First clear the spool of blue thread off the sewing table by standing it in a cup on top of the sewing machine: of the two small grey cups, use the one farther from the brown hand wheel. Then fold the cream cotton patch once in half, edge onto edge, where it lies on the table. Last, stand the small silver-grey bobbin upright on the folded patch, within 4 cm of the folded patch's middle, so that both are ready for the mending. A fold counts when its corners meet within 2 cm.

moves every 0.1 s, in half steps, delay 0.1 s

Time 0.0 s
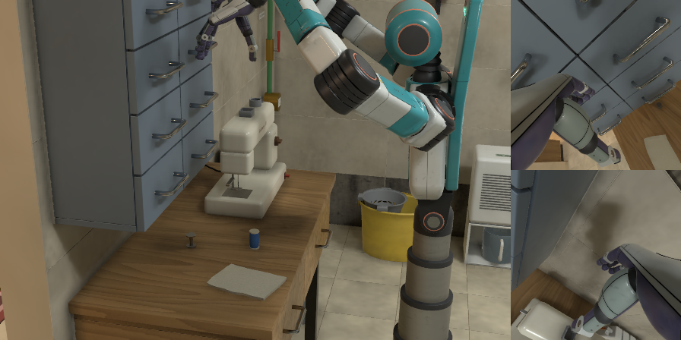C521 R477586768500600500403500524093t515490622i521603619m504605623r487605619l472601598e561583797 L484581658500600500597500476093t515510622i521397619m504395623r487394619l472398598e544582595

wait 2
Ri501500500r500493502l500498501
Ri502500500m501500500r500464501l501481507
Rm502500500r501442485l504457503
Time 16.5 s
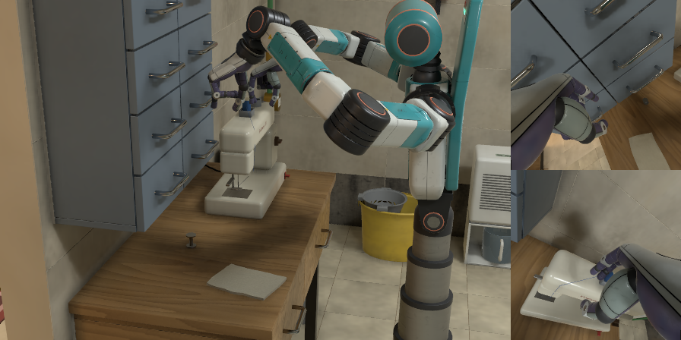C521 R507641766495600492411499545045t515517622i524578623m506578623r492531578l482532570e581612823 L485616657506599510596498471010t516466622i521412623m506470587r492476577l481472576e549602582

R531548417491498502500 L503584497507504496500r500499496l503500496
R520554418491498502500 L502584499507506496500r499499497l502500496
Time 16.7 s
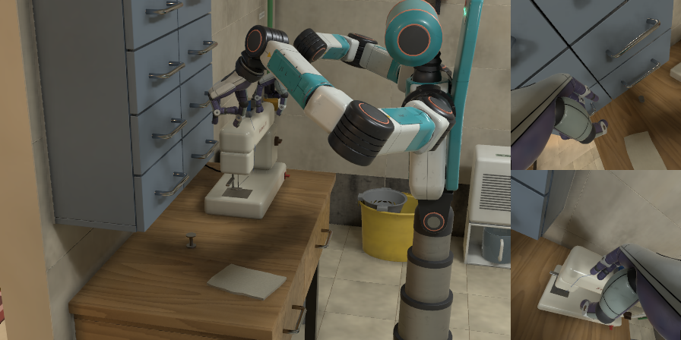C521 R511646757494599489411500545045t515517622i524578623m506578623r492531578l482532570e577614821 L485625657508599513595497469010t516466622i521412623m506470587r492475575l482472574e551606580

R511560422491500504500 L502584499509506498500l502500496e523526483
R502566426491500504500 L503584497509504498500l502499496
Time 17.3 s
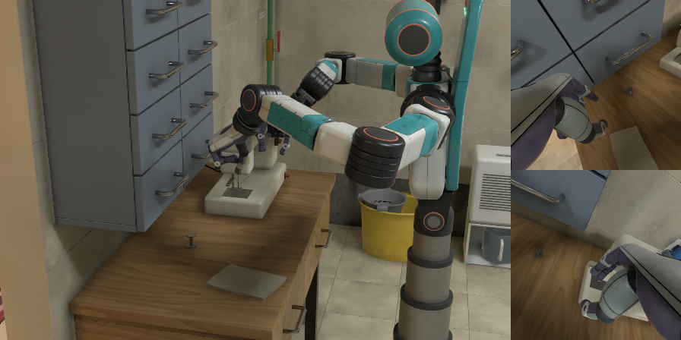C521 R510668732490597480411500545045t515517622i524578623m506578623r492531578l482532570e561628809 L486654657513597521593495463010t516466622i521412623m506470587r492474570l481472569e557615575

R452570453491500504500 L503584497507504498500l502499496
R444570459491500504500 L503584497507504498500
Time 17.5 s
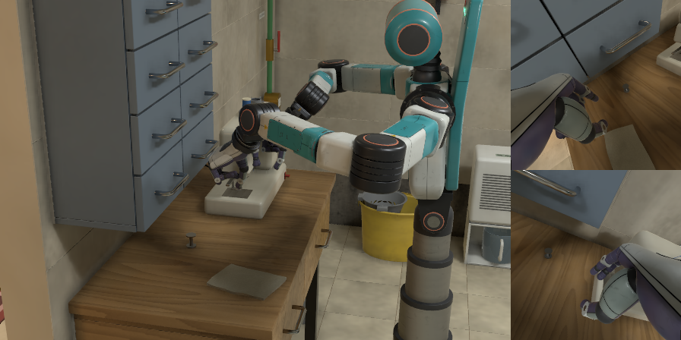C521 R505676726489597476410500544045t515517622i524578623m506578623r492531578l482532570e558633804 L487663657515596524592495462010t516466622i521412623m506470586r492474572l481471567e558617575

R439570464493500504500 L502586499507504496500l502500498
R434568467492500506500 L502584499507504496500
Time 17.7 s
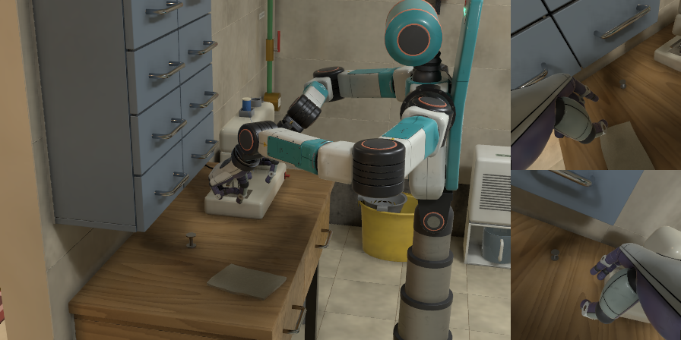C521 R498684722488596473410501544045t515517622i524578623m506578623r492531578l482532570e555638800 L487673656517595526591495460010t516466622i521412623m506470586r492474572l482471565e558619575

R433568469492500506500 L502584499507504498500
R433568469493500504500 L503584497509502498500e486508507
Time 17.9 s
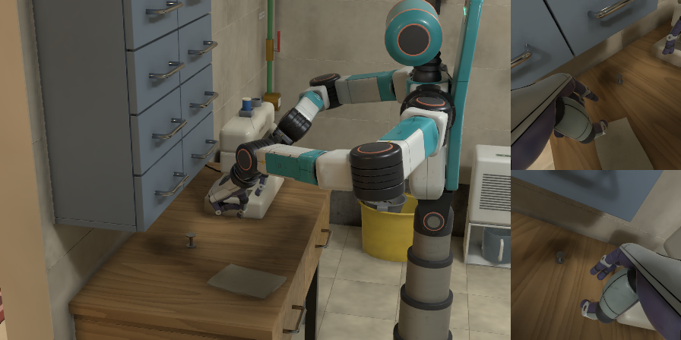C521 R491692718486595471410501544045t515517622i524578623m506578623r492531578l482532570e553643796 L487682656519594528591494458010t516466622i521412623m506470586r492474572l483471564e557621575

R433566471493500504500 L502584499509504496500e483512510
R429560478492500506500 L496582499507504496500e476520515
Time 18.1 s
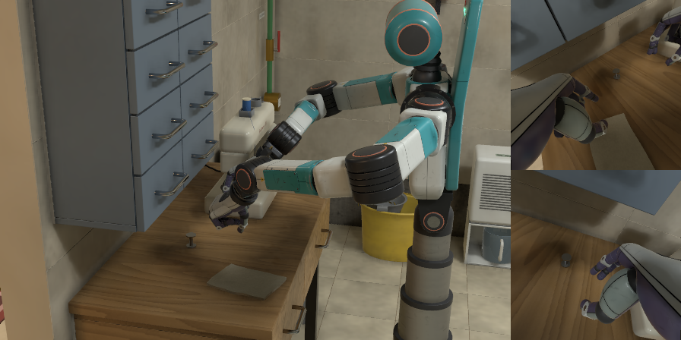C521 R483700714485594468410501544045t515517622i524578623m506578623r492531578l482532570e551647790 L487692656520593531590495457010t516466622i521412623m506470586r492474572l483471564e555622576

R425550488493500504500 L496582501505504497500e471520518
R424538500 L488566505504502499500
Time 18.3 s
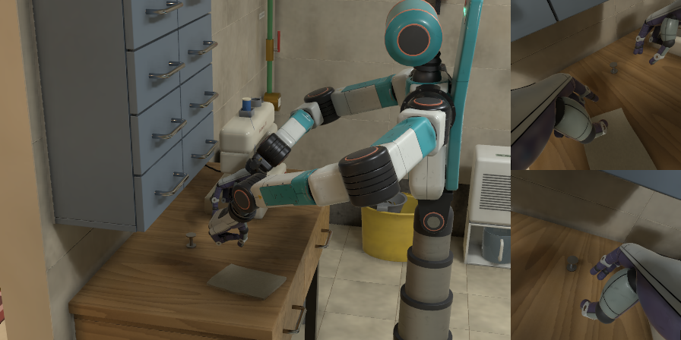C521 R475706712484592465410501544045t515517622i524578623m506578623r492531578l482532570e550650785 L487701656523592533589494455010t516466622i521412623m506470586r492474573l483471564e552625579

R428524509 L481552510
R444512511 L481536510
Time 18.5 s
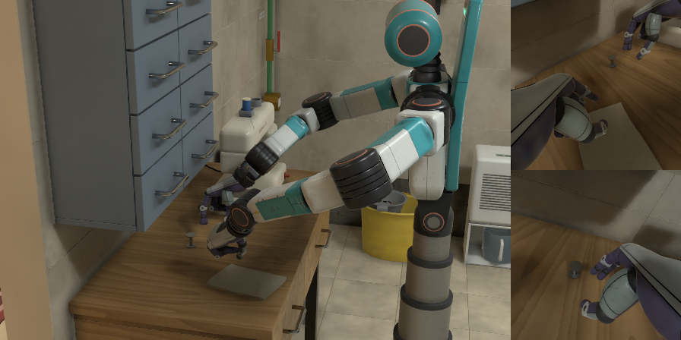C521 R467710712484592465410501544045t515517622i524578623m506578623r492531578l482532570e548651781 L485708657524591534589494454010t516466622i521412623m506470586r492474573l483471564e548627581

R464506512 L488520507
R482500508 L495508503
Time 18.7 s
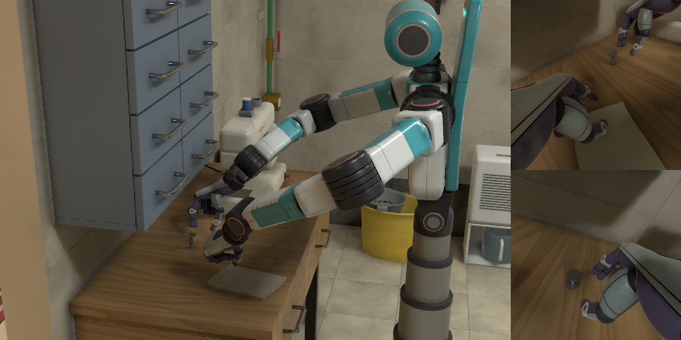C521 R462712713484592464410501544045t515517622i524578623m506578623r492531578l482532570e547651779 L483712658524591534589494454010t516466622i521412623m506470586r492474573l483471564e546628583

hold
hold
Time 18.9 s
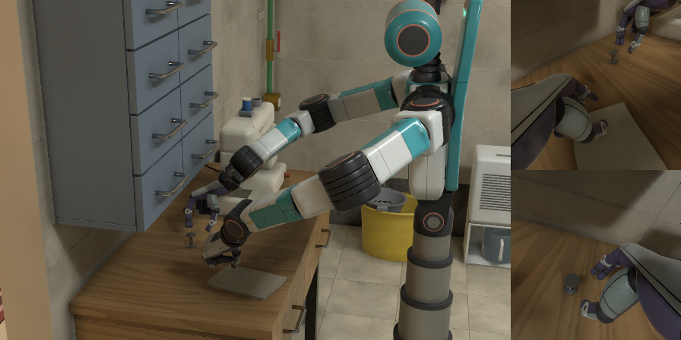C521 R460712713483592464410501544045t515517622i524578623m506578623r492531578l482532570e546651779 L483712659523591534589494454010t516466622i521412623m506470586r492474573l483471564e546628583

L500498500
hold
hold
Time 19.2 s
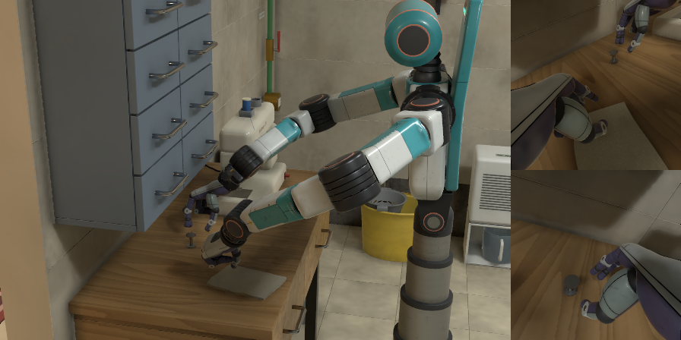C521 R460712713483592465410500544045t515517622i524578623m506578623r492531578l482532570e546651779 L483712659523591534589494455010t516466622i521412623m506470586r492474573l483471564e546628583

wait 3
R496504491 L493508502
R492512482 L487520503
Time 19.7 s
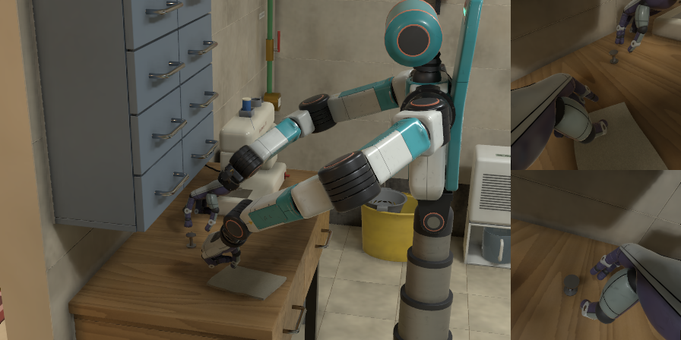C521 R460712713483592465410500544045t515517622i524578623m506578623r492531578l482532570e546651778 L483713659523591534589494455010t516466622i521412623m506470586r492474573l483471564e545628583

R488518472 L487528503500498500500
R487520468501500502500 L489528503
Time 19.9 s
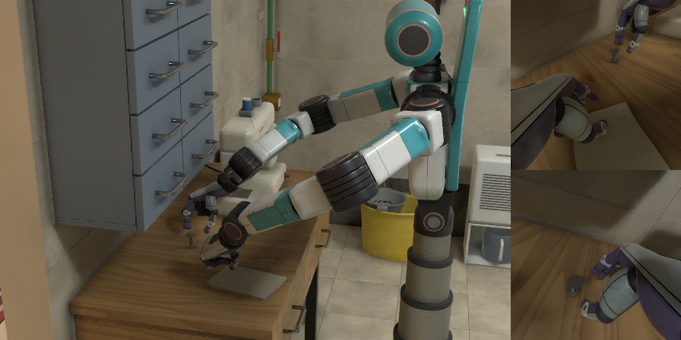C521 R459714711483592465410501544045t515517622i524578623m506578623r492531578l482532570e545652774 L481715659523591534589494455009t516466622i521412623m506471586r492474573l483471564e543630585

R489516470 L493524502
R491510477 L496520501
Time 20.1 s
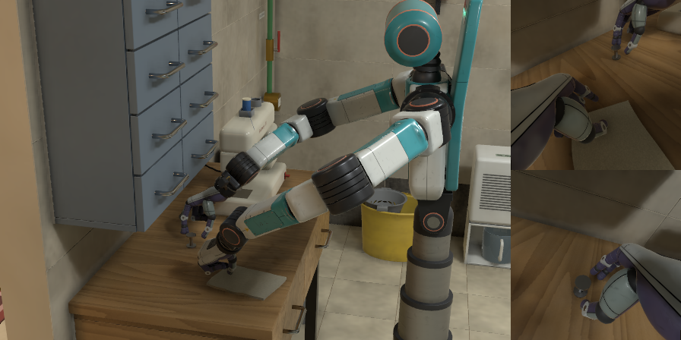C521 R458716707483592465410500544045t515517622i524578623m506578623r492531578l482532570e544653770 L480719660523591534589494455009t516466622i521412623m506471586r492474573l483471564e542632586

R497504489
L502504500
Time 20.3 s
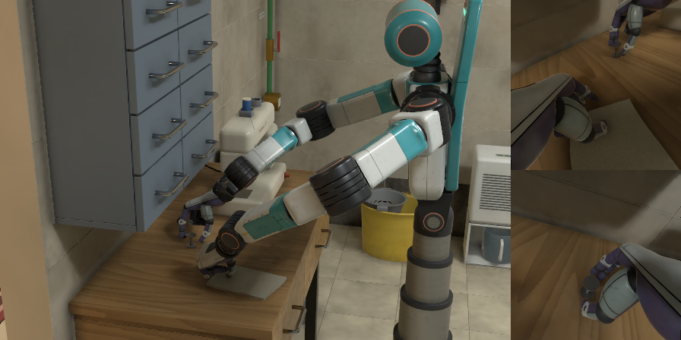C521 R457717705482592465410499544045t515517622i524578623m506578623r492531578l482532570e544654768 L479720660523591534589494455010t517466622i521412623m506471586r492474573l483471564e542632587

R500500500
hold
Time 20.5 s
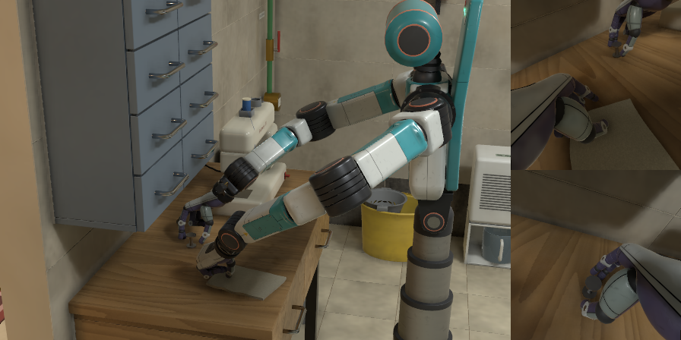C521 R457717705482592465410499544045t515517622i524578623m506578623r492531578l482532570e544654768 L479720660523591534589494455009t517466622i521412623m506471586r492474573l483471564e542632587

Lt498495500
Lt499488497i500514501
Li502514501
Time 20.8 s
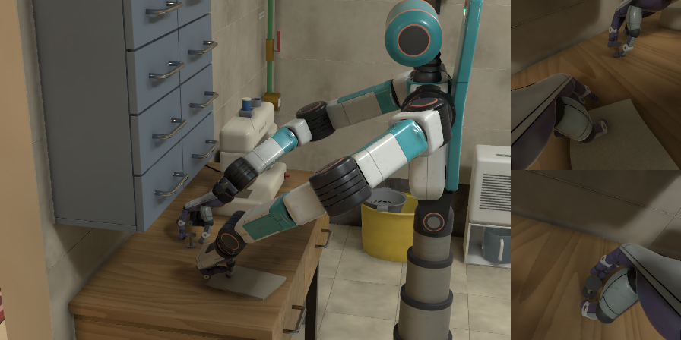C521 R457717705482592465410499544045t515517622i524578623m506578623r492531578l482532570e544654768 L479720660523591534589494455006t517464622i521415623m506470586r492474573l483471564e542632587

Li502514500
Li501514499
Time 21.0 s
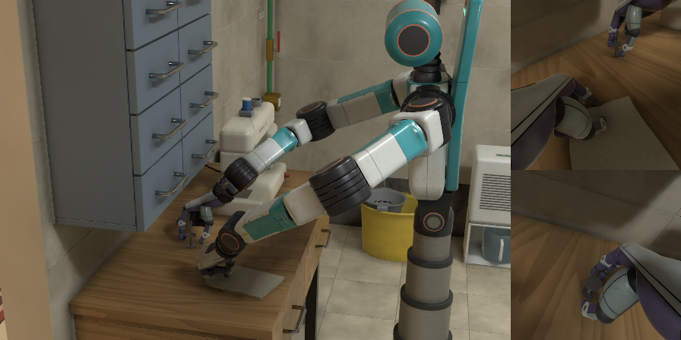C521 R457717705482592465410499544045t515517622i524578623m506578623r492531578l482532570e544654768 L480720660523591534589494455000t518459621i523426624m505470586r492474573l483471564e542632587

Li499513498
Li499513498
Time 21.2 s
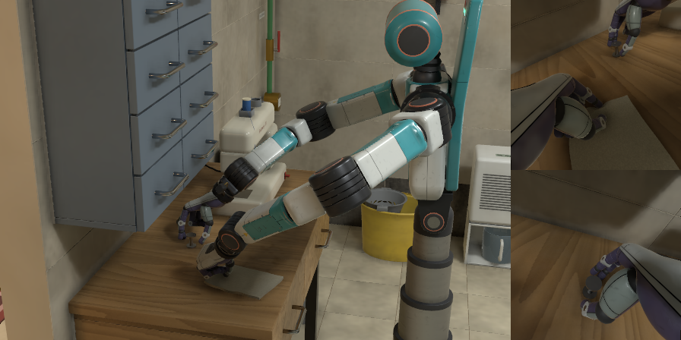C521 R457717705482592465410499544045t515517622i524578623m506578623r492531578l482532570e544654768 L480720660523591534589494455000t519458620i523434623m505470586r492474573l483471564e542632587

Li499513497
Li499513496
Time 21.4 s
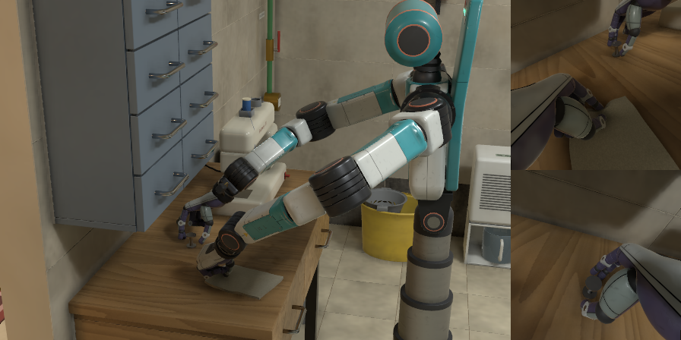C521 R457717705482592465410499544045t515517622i524578623m506578623r492531578l482532570e544654768 L480720660523591534589494455000t519458621i522440622m505470586r492474573l483471564e542632587

Li498513496
hold
Li499512496
Li500510497
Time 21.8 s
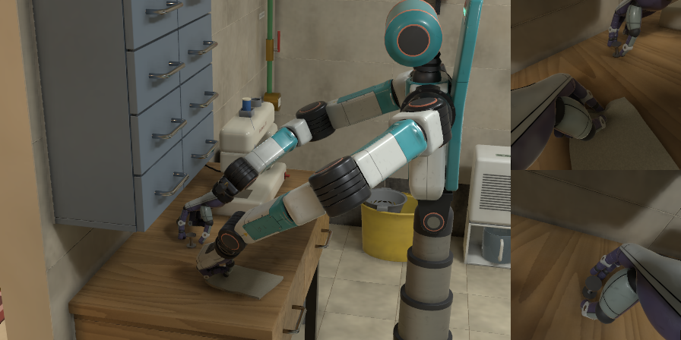C521 R457717705482592465410499544045t515517622i524578623m506578623r492531578l482532570e544654768 L479720660523591534589494455000t518459621i522443622m505470586r492474573l483471564e542632587

Rt500502500i500493500m500499500
Rt500505500i500489500m500495500 L505492497501500504500
Rt500508500i500487499m500492500 L507480496504500509500i499508497
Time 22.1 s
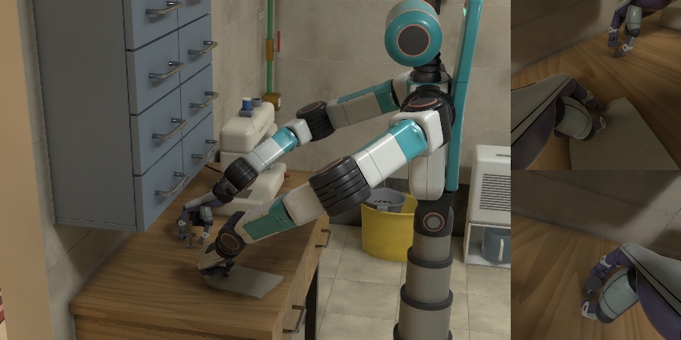C521 R456717705482592465410499544040t515519622i524572624m506576623r492531578l482532570e544654768 L480720660522591535589496455000t518460621i522443622m505470586r492474573l483471564e542632586

Rt500510500i500490499m500489500 L512464495508500516500
Rt500511500i500492499m500489500 L516452492511500523500
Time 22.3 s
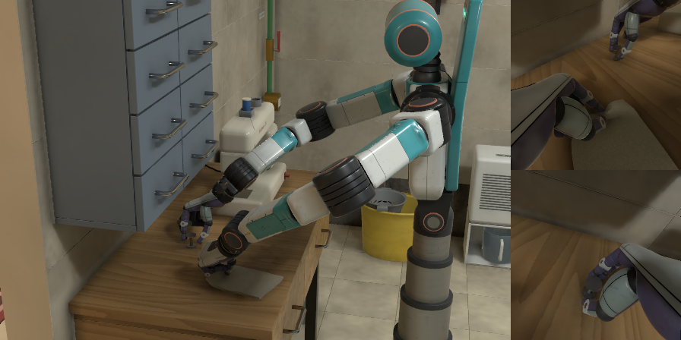C521 R456717705482592465410499544028t515525622i524564623m506570623r492531578l482532570e544654768 L481716659516591537589502455000t518460621i522443621m505470586r492474573l483471564e545631583

Rt500511500m500489500 L526450486511500523500i498510496
Rt501502499i499499500m500501500 L535454482510500519500
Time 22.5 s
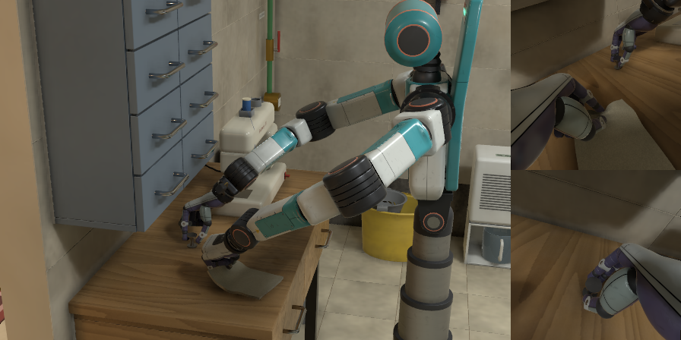C521 R457717705482592465410499544022t514527623i525564623m506565623r492531578l482532570e544654768 L483711657508591541589512456000t518460621i522444621m505470586r492474573l483471564e551629579

Rt501507497i498496499m500500498r500499497l501499498 L544462480510500519500
Rt502510496i498495499m500499498r500499496l501499496 L548474479510500519500i499510496
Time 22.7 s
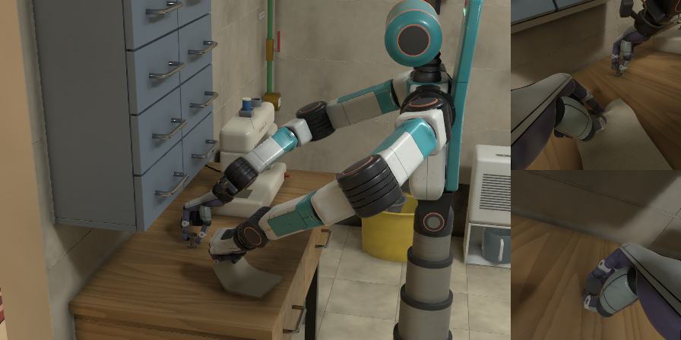C521 R456717705482592465410499544023t515527622i524564623m506566623r492531578l482532570e544654768 L487706655501590544588520456000t517460621i521444621m505471585r492474573l483471564e558627575

Rt502512496i499493498m500495498r500499496l502499496 L544488482506500516500
Ri499491498m500494499r500499496l502499496e500500498 L537498484505500514500i500511496e543502484
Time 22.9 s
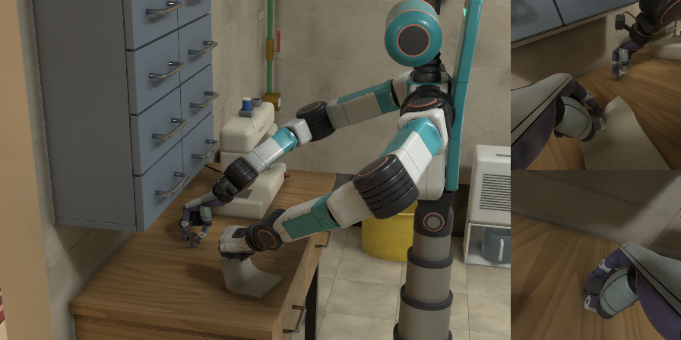C521 R457717705482592465410499544022t515528622i523564623m507565622r492531575l483531567e544654768 L492705653495588546586527457000t517460621i521444621m505471585r492474573l483471564e564626572

Rr500499496l502500496 L532500487503500513500e534498488
Rr500499496l501499496 L537506484502498517500
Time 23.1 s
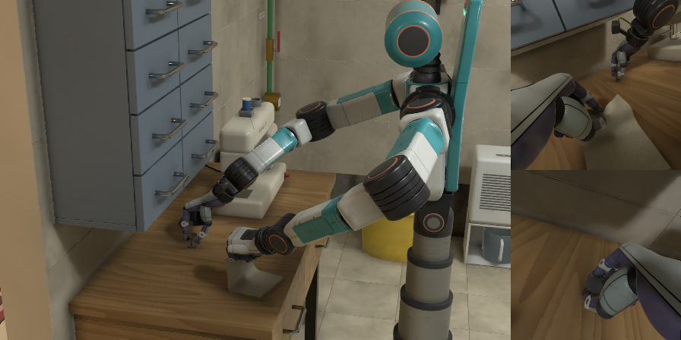C521 R456717705482592465410499544022t515527622i524563623m507564623r492530573l483531564e544654768 L495705651491588547585532458000t518461622i522445621m505471585r492474573l483471564e568626571

Rt501512497m499496499r500499496l501499496 L544518480499496522500
Ri499493499r500499496l500499496 L544532480499494522500i498509496
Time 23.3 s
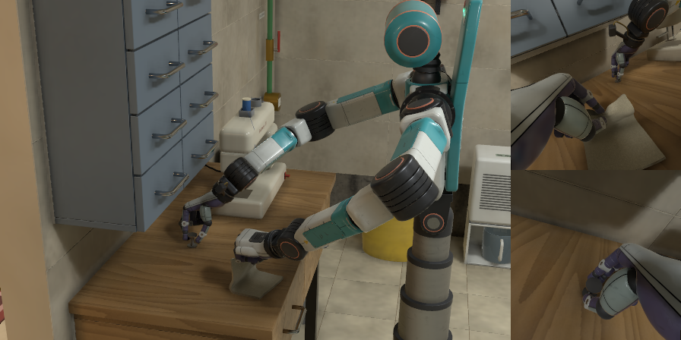C521 R457717705482592465410499544022t515527622i524562623m507564623r492529571l484530562e544654768 L500706649482587547582539459000t518461622i522445621m505471585r492474573l483471564e571626569

Rr500499496 L537542484497494520500
Rr500499496 L527544490494496515500
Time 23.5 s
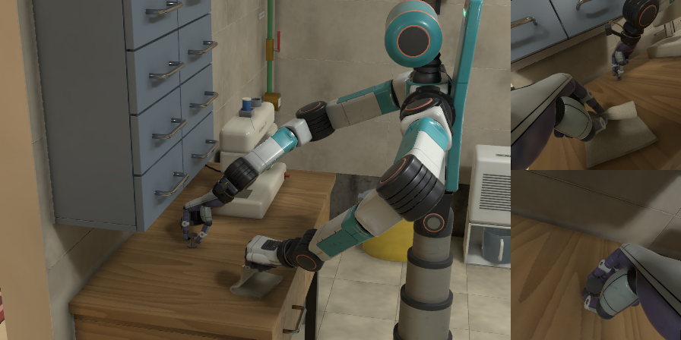C521 R457717705482592465410499544022t514527622i524562623m506564623r492529569l483530559e544654768 L503711647474585546580545460000t517461622i521445621m505471585r492474573l483471564e572626569

Rr500499496l500501499 L516538494496496509500i499511495
L509524496497498505500
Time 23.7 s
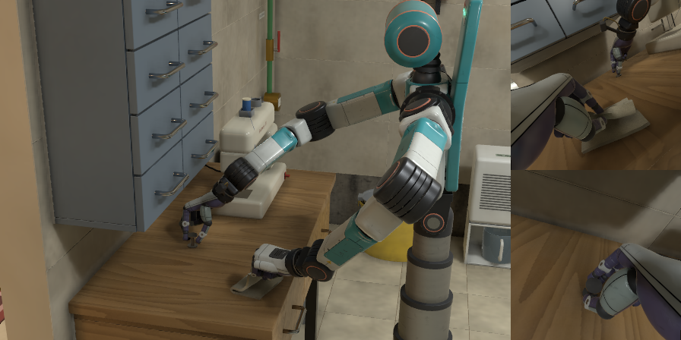C521 R457717705482592465410499544022t514527622i524562623m506564623r492528567l483530558e544654768 L505715646470585544579548461000t517461622i521445620m505471585r492474573l483471564e570628570

L504510499i500512495
Rr500501498l501501499
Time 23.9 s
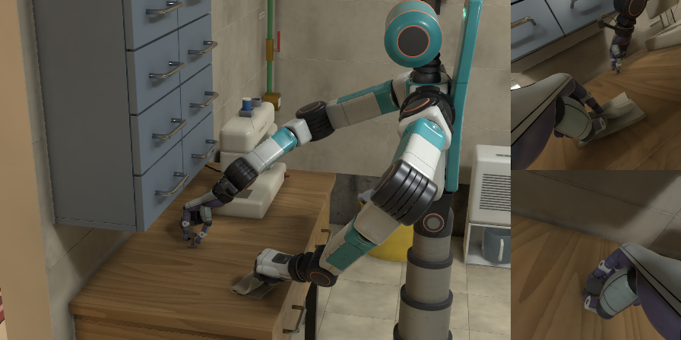C521 R457717705482592465410499544021t514527622i524562623m506564623r492528566l483531558e544654768 L505717646469585543578548461000t517461622i521445620m505471585r492474573l483471564e569629570

hold
hold
Rm500497499r499500498
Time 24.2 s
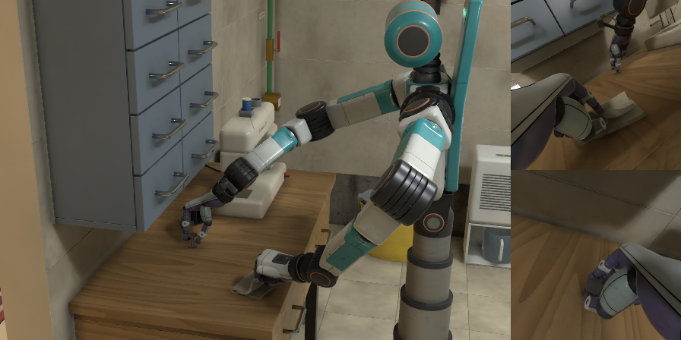C521 R457717705482592465410499544021t514527622i524562623m506564623r493529565l484531557e544654768 L506717646469585543578548460000t518461622i522446620m505471585r492474573l483471564e569629570

Lt497501500i498501500
Li498490502
hold
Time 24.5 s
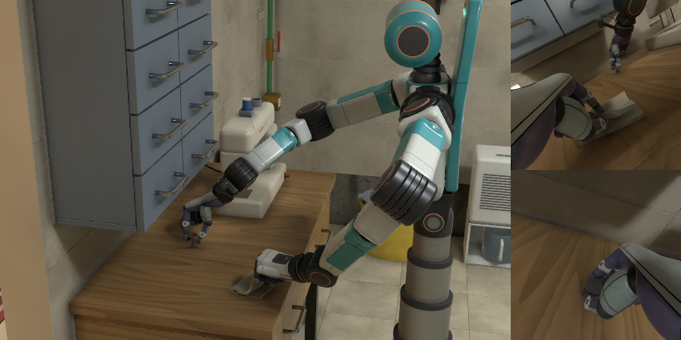C521 R457717705482592465410499544022t514527622i524562623m506564623r492528564l483531556e544654768 L506717646469585543578548460000t517462622i521445620m505471585r492474573l483471564e569629570

Lt498500500i499491502
Li500490502
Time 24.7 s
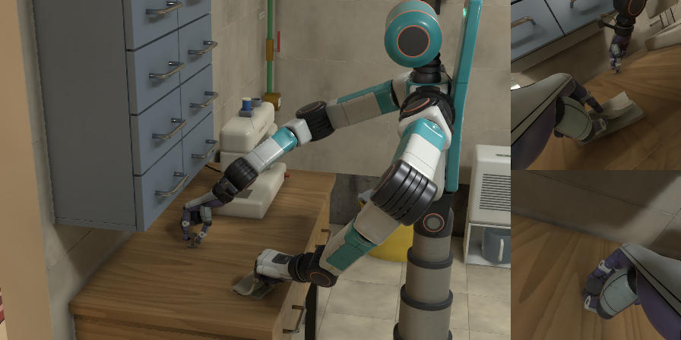C521 R457717705482592465410499544022t514527622i524562623m506564623r492528564l483531556e544654768 L506717646469585543578548460000t517462622i520437622m505471585r492474573l483471564e569629570

Li500490501
L500500500
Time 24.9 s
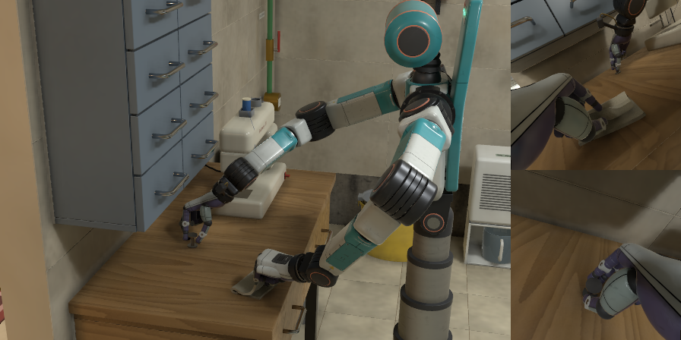C521 R457717705482592465410499544022t514527622i524562623m506564623r492528564l483531556e544654768 L505717646469585543578548460000t517463622i520432623m505471585r492474573l483471564e569629570

Li500494500
Li501492500
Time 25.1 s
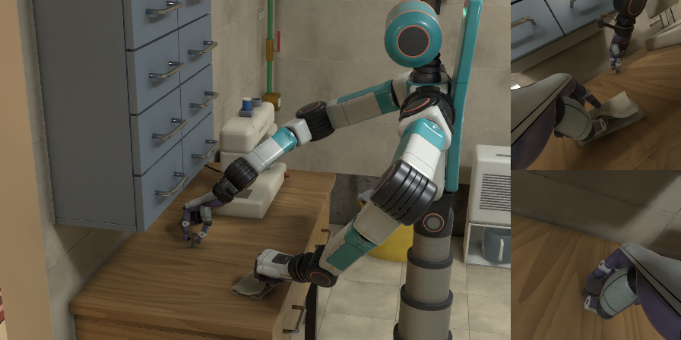C521 R457717705482592465410499544022t514527622i524562623m506564623r492528564l483531556e544654768 L505717646469585543578548461000t517463622i520427623m505471585r492474573l483471564e569629570

hold
hold
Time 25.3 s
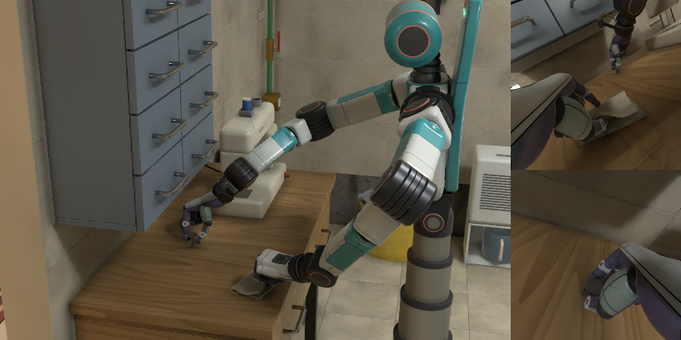C521 R457717705482592465410499544022t514527622i524562623m506564623r492528564l483531556e544654768 L505717646469585543578548461001t517462622i521422623m505471585r492474573l483471564e569629570

Li500499500
hold
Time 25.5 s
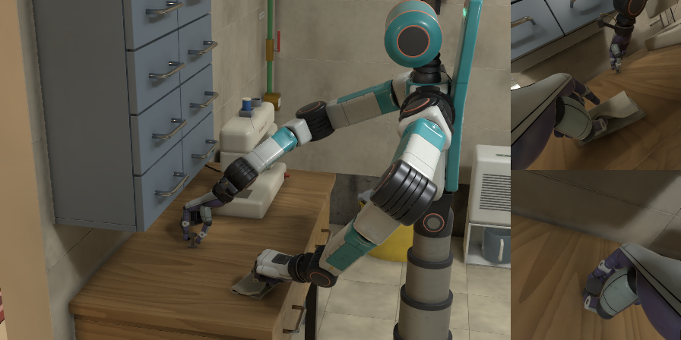C521 R457717705482592465410499544022t514527622i524562623m506564623r492528564l483531556e544654768 L505717646469585543578548460002t517462622i521420623m505471585r492474573l483471564e569629570

R500498500 L502498499
R502488500 L512496495
R509476496 L524494487
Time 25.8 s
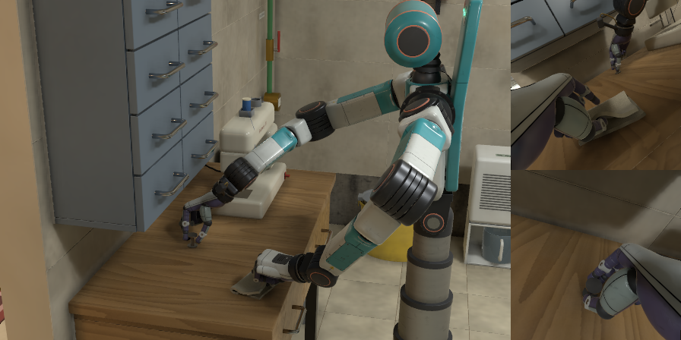C521 R457716705482592465410499544021t514527622i524562623m506564623r492528564l483531556e544653769 L506716645469585543578548460002t517462622i521420623m505471585r492474573l483471564e570628570

R531472483500498500500 L530488477
R552478465500494498500 L530478468
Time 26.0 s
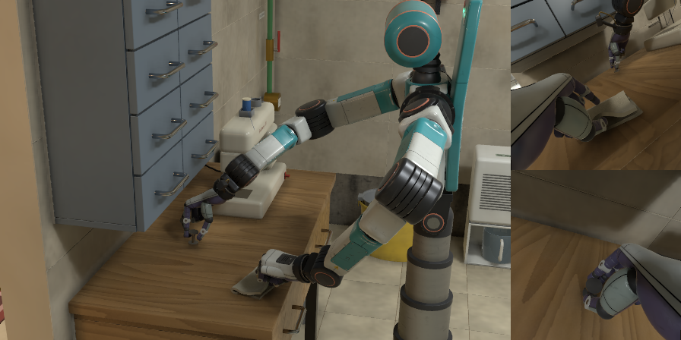C521 R460713703483592465410499543021t514527622i524562623m506564623r492528564l483531556e544652771 L510715642469585543578548461002t517462622i521420623m505471585r492474573l483471564e574626569

R561484445501492496500 L519456457
R561486429501490496500 L503440445
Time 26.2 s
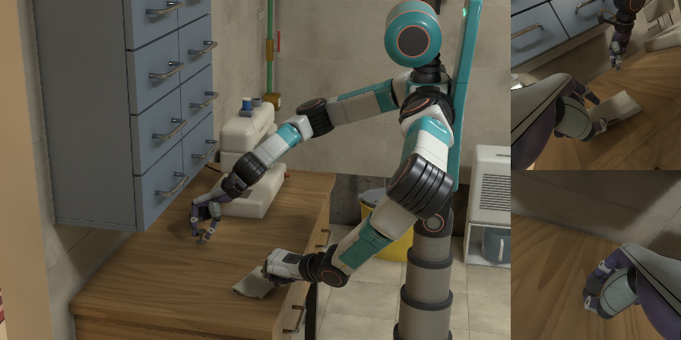C521 R466711697485592465409500541021t514527622i524562623m506564623r492528564l483531556e544652771 L512711638469585543578548461002t517462622i521420623m505471585r492474573l483471564e580622567

R560486422501488496500 L488442431
R560486424501488496500 L480452421
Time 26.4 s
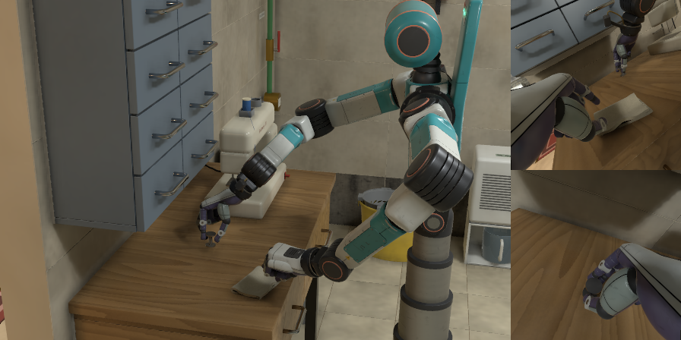C521 R473710689487593465407501537021t514527622i524562623m506564623r492528564l483531556e543652768 L511704630469585543578548460002t517462622i521420623m505471585r492474573l483471564e587617566

R558486424501488496500 L476460414
R558486422501488496500 L476464414
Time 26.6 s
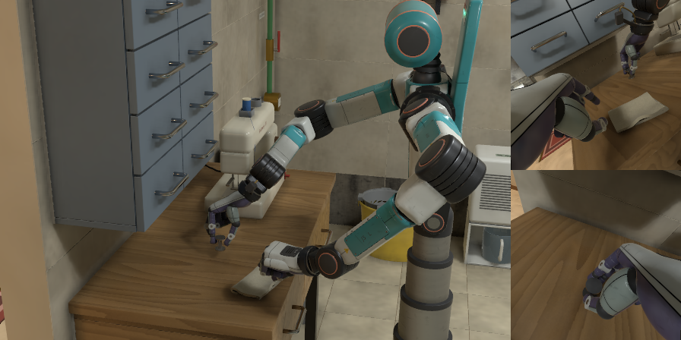C521 R480708680490593464405502532021t514527622i524562623m506564623r492528564l483531556e542652764 L508700621469585543578548460002t517462622i521420623m505471585r492474573l483471564e590613566

R560486422501488496500 L478468421
R560488424501488496500 L480472429
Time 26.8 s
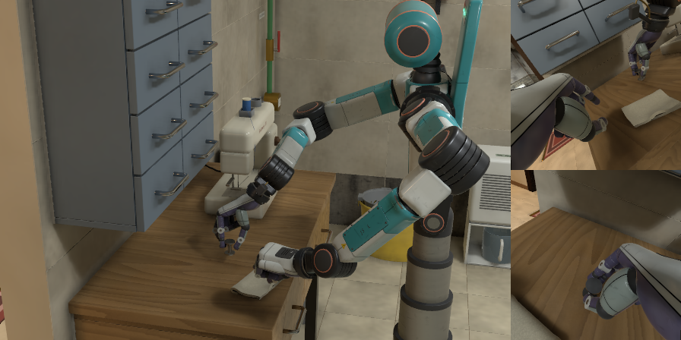C521 R486707671493593464404504528021t514527622i524562623m506564623r492528564l483531556e541652759 L505696612469585543578548460002t517462622i521420623m505471585r492474573l483471564e590609566

R560488424501488496500 L486478449
R557492428501490496500 L491486469
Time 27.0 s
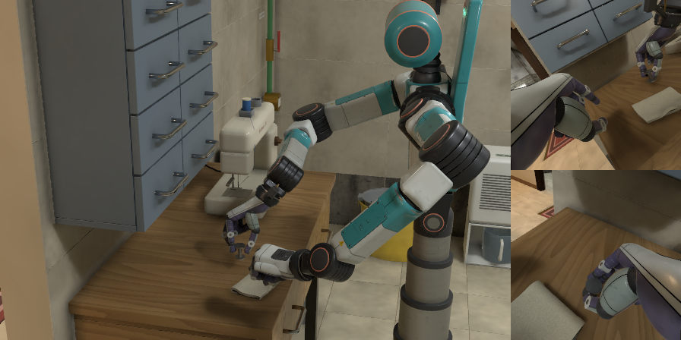C521 R493706663496593465403505524021t514527622i524562623m506564623r492528564l483531556e540652754 L504694606470585543578548460002t517462622i521420623m505471585r492474573l483471564e590608567

R551500436500492498500 L496492484
R542510448e506518458
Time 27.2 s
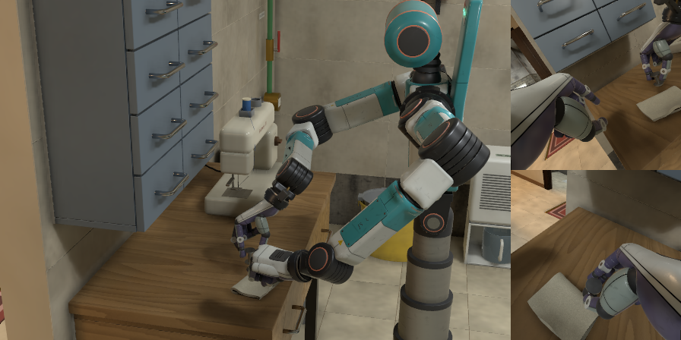C521 R499706655498594465402505521021t514527622i524562623m506564623r492528564l483531556e540652748 L503693604470585543578548460002t517462622i521420623m505471585r492474573l483471564e590607567

R531514465e510522469
R520512478e511524480
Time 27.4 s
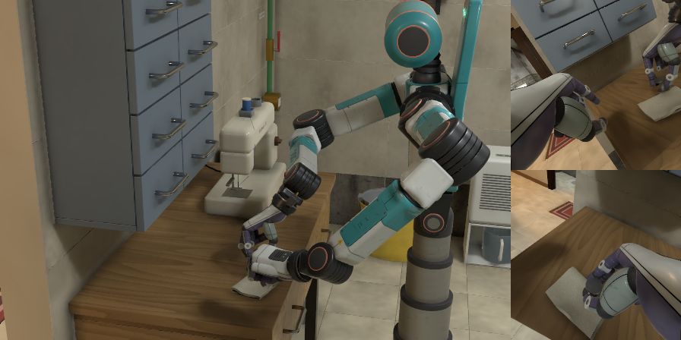C521 R502707651498594465402505520021t514527622i524562623m506564623r492528564l483531556e541655745 L503693604469585543578548460002t517462622i521420623m505471585r492474573l483471564e590607567

R509506490e508516492
Re502506499
